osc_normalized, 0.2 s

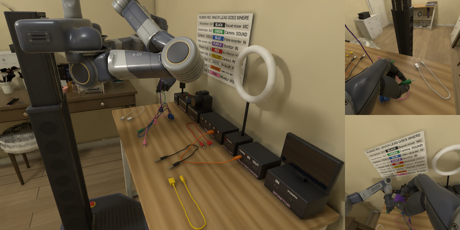R 338 20 496, 7 82 -57, 100 -9 0, 5, tips 16 32 124, 16 59 125, 6 45 62, -10 43 55, -22 42 51. L 408 271 164, -35 35 -87, 71 71 0, 0, tips 19 -37 125, 18 -58 126, 6 -45 62, -10 -42 56, -22 -42 51. Base. Camera 131 -900 567, 27 87 -43, 96 -29 0

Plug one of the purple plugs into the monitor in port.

[0.000, 0.000, 0.000, 0.000, 0.000, 0.000, 1.00, 0.000, 0.000, 0.000, 0.000, 0.000, 0.000, 0.000, 0.000, 0.000, 0.000, 0.000, 0.000, 0.000, 0.000, 0.000, 0.000, 0.000, 0.000, 0.000, 0.000, 0.000, 1.00, 0.000, 0.000, 0.000, 0.000, 0.000, 0.000, 0.000, 0.000, 0.000, 0.000, 0.000, 0.000, 0.000, 0.000, 0.000, 0.000, 0.000, 0.000]
